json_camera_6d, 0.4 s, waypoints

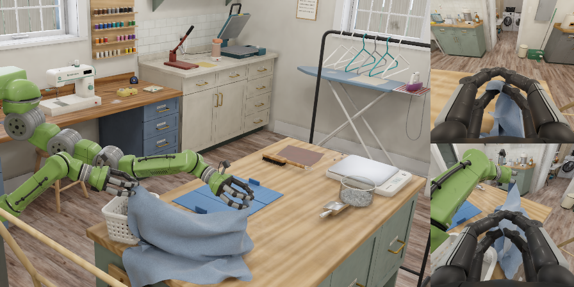R -280 148 1703, 94 30 19, 8 36 -93, 0, tips 18 -1 146, 18 7 148, -18 5 147, -18 -4 146. L 109 195 1686, 78 51 -35, -54 29 -79, 0, tips 18 0 146, 18 -9 146, -18 -4 148, -18 6 146. Camera 1924, 5 -93 -36
{"right": {"position": [-0.280, 0.148, 1.703], "rotation": [0.346, -0.884, -0.314, 0.076, 0.360, -0.930], "gripper": 0.000, "thumb": [0.018, -0.001, 0.146], "index": [0.018, 0.007, 0.148], "middle": [-0.018, 0.005, 0.147], "ring": [-0.018, -0.004, 0.146]}, "left": {"position": [0.109, 0.195, 1.686], "rotation": [0.303, -0.812, -0.500, -0.541, 0.286, -0.791], "gripper": 0.000, "thumb": [0.018, 0.000, 0.146], "index": [0.018, -0.009, 0.146], "middle": [-0.018, -0.004, 0.148], "ring": [-0.018, 0.006, 0.146]}}

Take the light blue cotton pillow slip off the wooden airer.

{"right": {"position": [-0.240, 0.194, 1.768], "rotation": [0.426, -0.860, -0.280, 0.126, 0.364, -0.923], "gripper": 0.000, "thumb": [0.018, 0.032, 0.122], "index": [0.018, -0.040, 0.108], "middle": [-0.018, -0.039, 0.110], "ring": [-0.018, 0.039, 0.110]}, "left": {"position": [0.108, 0.237, 1.817], "rotation": [0.450, -0.750, -0.485, -0.409, 0.310, -0.859], "gripper": 0.000, "thumb": [0.019, -0.030, 0.123], "index": [0.018, 0.036, 0.112], "middle": [-0.018, 0.042, 0.107], "ring": [-0.018, -0.037, 0.110]}}
